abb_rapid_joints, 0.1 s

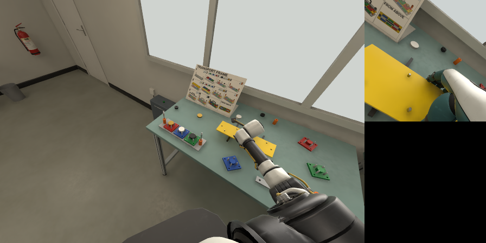R joints 5 40 75 9 -58 62, 426 -597 873, 7 2 -100, 51 -86 2, 96, tips 14 -9 124, 21 102 125, 3 101 125, -13 103 122, -27 96 107. Torso joints 453. Base. Head -22 45. Camera 66 -37 1558, 66 -26 -71, -37 -93 0
MoveAbsJ [4.6,39.8,75.3,8.7,-58.1,62.0], vmax, fine, tool0;
g_MoveTo 95.7;
Set_thumb [14.2,-9.1,123.9];
Set_index [21.1,102.4,124.5];
Set_middle [3.4,100.9,125.3];
Set_ring [-12.7,102.6,121.7];
Set_little [-27.5,95.7,106.7];
Set_torso [452.8];
Set_base [0.0,0.0,0.0];
Set_head [-21.9,45.0];

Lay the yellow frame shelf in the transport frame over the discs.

MoveAbsJ [6.5,38.6,81.5,7.3,-65.9,62.1], vmax, fine, tool0;
g_MoveTo 80.8;
Set_thumb [14.1,27.3,127.0];
Set_index [20.2,81.3,127.5];
Set_middle [3.7,91.3,125.6];
Set_ring [-12.6,97.6,122.7];
Set_little [-27.5,95.7,106.8];
Set_base [-0.1,0.1,0.0];
